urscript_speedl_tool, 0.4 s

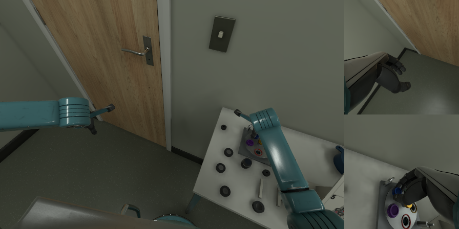R 360 578 342, 0 100 1, 86 -1 51, 19, tips 16 29 125, 24 63 126, 7 62 124. L -308 498 323, -1 100 0, 73 0 -68, 33, tips 15 -23 124, 24 -71 125, 7 -71 125. Base. Head 10 52. Camera 618, 0 79 61, 100 0 0

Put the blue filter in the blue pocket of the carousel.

speedl(in_tool([0.000, -0.001, -0.001, 0.01, 0.00, 0.00]), a=5) # right
rq_move(183) # right
set_thumb([-0.001, -0.017, 0.001]) # right
set_index([0.001, 0.017, 0.000]) # right
set_middle([0.000, 0.018, 0.001]) # right
speedl(in_tool([0.105, -0.037, -0.049, 0.00, 0.00, 0.00]), a=5) # left
rq_move(166) # left
set_thumb([0.000, 0.000, 0.000]) # left
set_index([0.000, 0.000, 0.000]) # left
set_middle([0.000, 0.000, 0.000]) # left
set_base([0.000, 0.000, 0.000])
set_head([0.00, 0.00])
